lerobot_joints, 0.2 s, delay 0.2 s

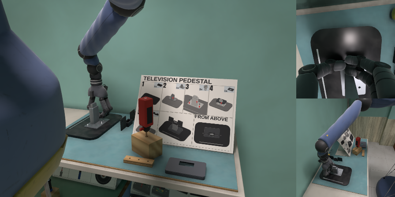R joints 89 -3 -127 51 -61 20 -99, 934 66 854, -1 -3 -100, -35 -94 3, 0, tips 0 -11 158, 15 8 159, -15 9 160. Torso joints 830. Base. Camera -116 -339 1290, 95 13 -29, 13 -99 -1
{"j1.pos": 88.7, "j2.pos": -3.3, "j3.pos": -126.5, "j4.pos": 51.4, "j5.pos": -61.1, "j6.pos": 20.2, "j7.pos": -99.3, "grip.pos": 0, "thumb_x.pos": 0.0, "thumb_y.pos": -11.4, "thumb_z.pos": 157.6, "index_x.pos": 15.2, "index_y.pos": 8.0, "index_z.pos": 158.8, "middle_x.pos": -15.2, "middle_y.pos": 8.5, "middle_z.pos": 159.5, "t1.pos": 830.1, "forward.pos": 0.0, "left.pos": 0.0, "turn_left.pos": 0.0}

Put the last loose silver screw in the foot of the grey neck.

{"j1.pos": 88.8, "j2.pos": -3.3, "j3.pos": -126.5, "j4.pos": 51.5, "j5.pos": -61.2, "j6.pos": 20.2, "j7.pos": -99.3, "grip.pos": 2, "thumb_x.pos": 0.0, "thumb_y.pos": -15.4, "thumb_z.pos": 158.0, "index_x.pos": 15.2, "index_y.pos": 12.1, "index_z.pos": 158.8, "middle_x.pos": -15.2, "middle_y.pos": 12.5, "middle_z.pos": 159.8, "t1.pos": 830.1, "forward.pos": 0.0, "left.pos": 0.0, "turn_left.pos": 0.0}
